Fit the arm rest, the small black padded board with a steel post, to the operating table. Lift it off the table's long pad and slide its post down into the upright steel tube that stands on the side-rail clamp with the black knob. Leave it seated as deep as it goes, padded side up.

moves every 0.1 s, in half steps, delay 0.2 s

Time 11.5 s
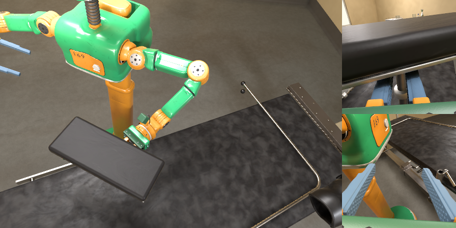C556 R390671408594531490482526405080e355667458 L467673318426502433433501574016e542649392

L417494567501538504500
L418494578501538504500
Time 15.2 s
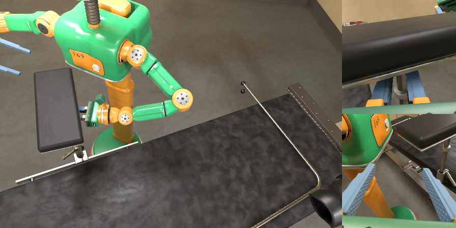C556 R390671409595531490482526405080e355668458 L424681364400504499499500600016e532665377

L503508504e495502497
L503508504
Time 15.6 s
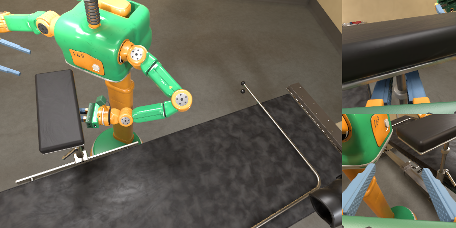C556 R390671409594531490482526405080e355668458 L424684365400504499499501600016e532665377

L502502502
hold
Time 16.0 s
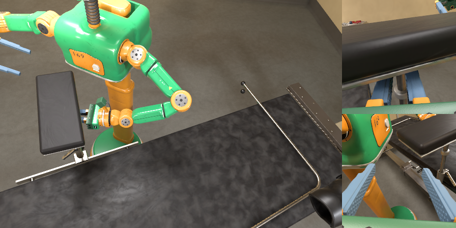C556 R390671409594531490482526405080e355668458 L424685365400504499499500600016e531666377

L503524504
L502538502
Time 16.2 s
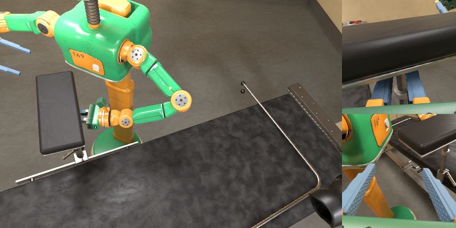C556 R390671409595531490482526405080e355668458 L424685365400504499499500600016e531666377

L502546502500498500500
L502550502
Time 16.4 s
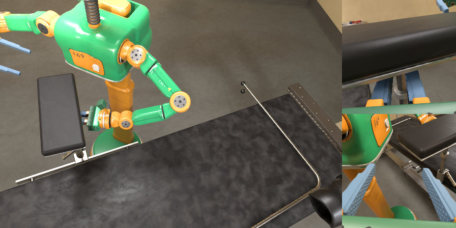C556 R390671409594531490482526405080e355668458 L424689365400504499499501600016e531667377

L502550502
L502550502
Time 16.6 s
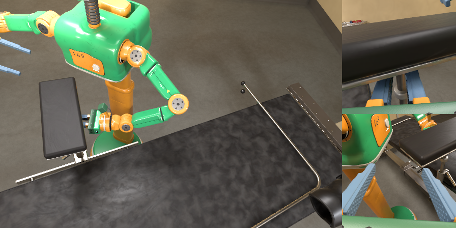C556 R390671409594531490482526405080e355668458 L424695365400504498498501600016e530670377

L502550502
L500540502
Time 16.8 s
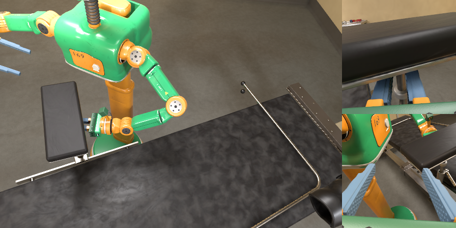C556 R390671409594531490482526405080e355668458 L424702365400503499499501600016e528674377

L500528500
L502518502
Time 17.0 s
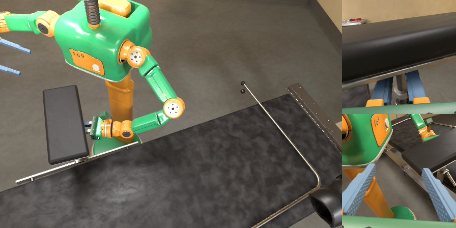C556 R390671409594531490482526405080e355668458 L424707365400504499499500600016e526677376

L502512502
L500506502
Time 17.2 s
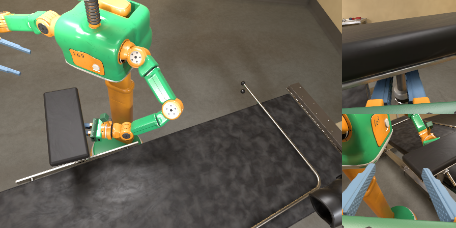C556 R390671409594531490482526405080e355668458 L424710365400504499499500600016e525678376

L500506500
hold
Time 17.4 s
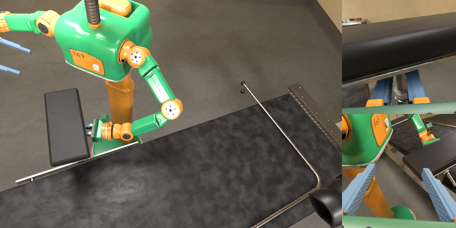C556 R390671409594531490482526405080e355668458 L424709365400503499499501600016e525678376

hold
L500506500500500498532
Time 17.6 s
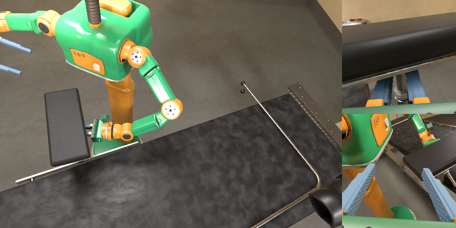C556 R390671409594531490482526405080e355668458 L424710365400503499499501600016e525678376

L502506500
L514504500
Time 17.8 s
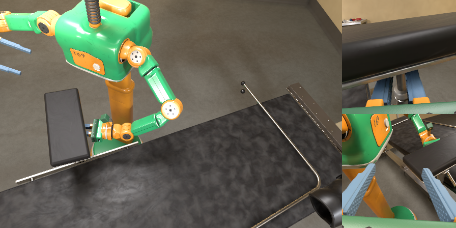C556 R390671409594531490482526405080e355668458 L424710365400503499499501600022e525678376

L533500501
R505498503 L553498504
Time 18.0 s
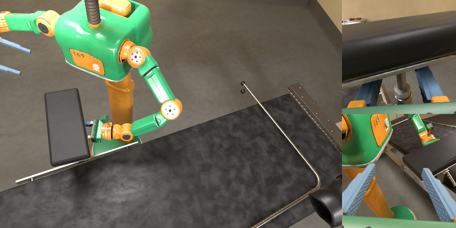C556 R390671409595531490482526405080e355668458 L424710365400504499499501600048e525678376

L572498506
L585498504
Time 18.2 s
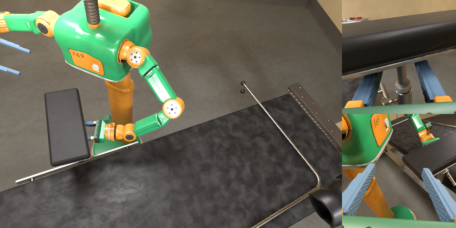C556 R389671409595531490482526405080e355668458 L430710365400504499499501600048e528675378

L593498503498500500500
L587500502
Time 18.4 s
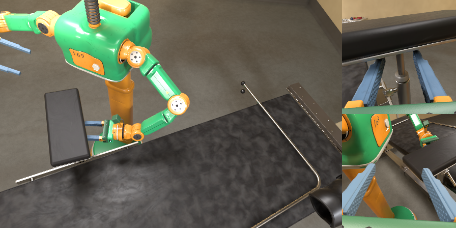C556 R390671409595531490482526405080e355668458 L440710365400504499499501600048e533671381

L575500503
L559500504
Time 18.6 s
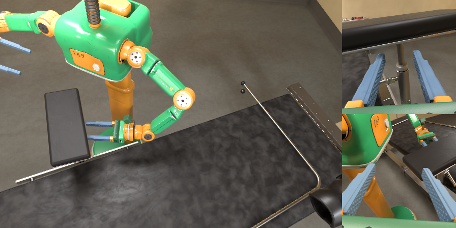C556 R390671409595531490482526405080e355668458 L449710365400504498498501600048e536667383

L541500502
L520500501
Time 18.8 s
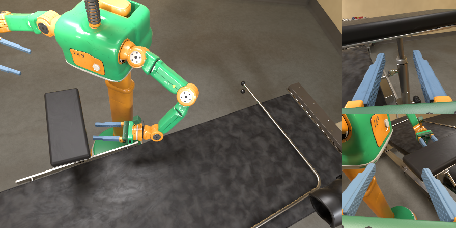C556 R390671409595531490482526405080e355668458 L455710365400505498498501600048e537666385

hold
hold
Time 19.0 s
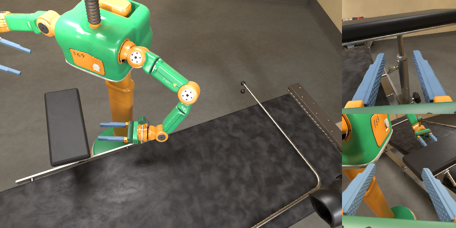C556 R390671409594531490482526405080e355668458 L458710365400504499499501600048e538665386

hold
hold
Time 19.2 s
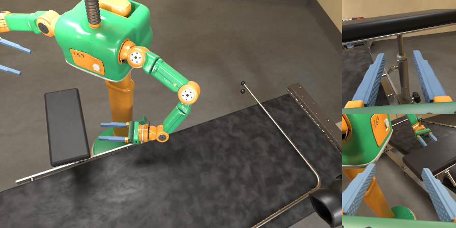C556 R390671409594531490482526405080e355668458 L458710365400504499499501600048e538664386

hold
hold
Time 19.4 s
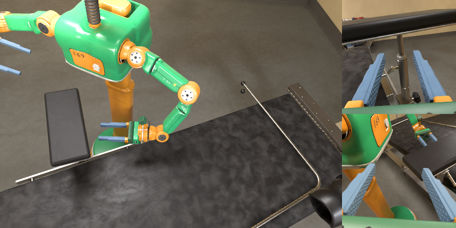C556 R390671409594531490482526405080e355668458 L458710365400504499499501600048e538664386

hold
hold
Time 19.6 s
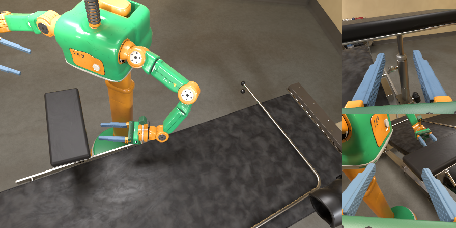C556 R390671409594531490482526405080e355668458 L458710365400504499499501600048e538664386

hold
hold
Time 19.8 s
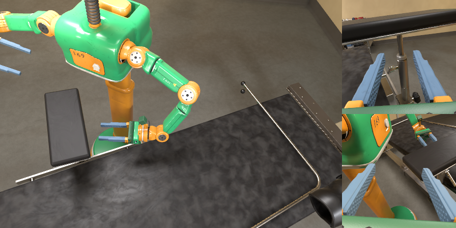C556 R390671409594531490482526405080e355668458 L458710365400504499499501600048e538664386

done
